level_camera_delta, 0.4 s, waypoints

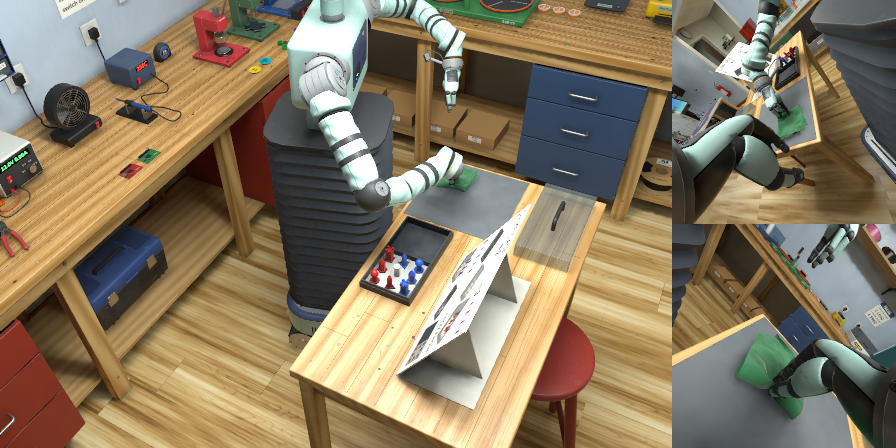R 283 1300 1523, 5 99 9, 47 -11 88, 0, tips 12 30 106, 15 42 105, 5 37 62. L 289 1177 1756, 0 100 0, -1 0 100, 16, tips 13 -19 105, 12 -59 105, 5 -36 62. Base. Camera 1320, -4 69 72, 100 6 0

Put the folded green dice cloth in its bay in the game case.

R496472494500501500501t502523492i503482492m500500495 L499500501500501500499t500500500i500500500m500500500 B500500500
